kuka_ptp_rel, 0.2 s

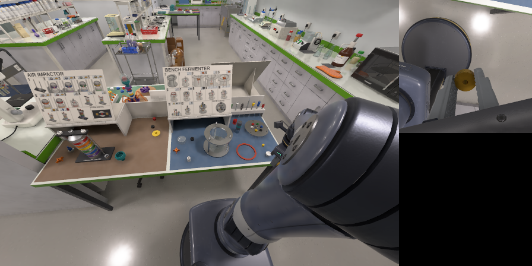R joints 46 3 112 0 65 -71, 256 -201 257, 0 0 -100, 43 -90 0, 26. Torso joints 528. Base. Head -6 49. Camera 18 147 751, 65 -7 -75, -11 -99 0

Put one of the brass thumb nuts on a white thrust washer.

PTP_REL {A1 -0.06, A2 -0.04, A3 0.03, A4 -0.01, A5 0.00, A6 0.06}
GRIP(16.9)
SET_base({forward 8.1, left 65.1, turn_left -0.03})
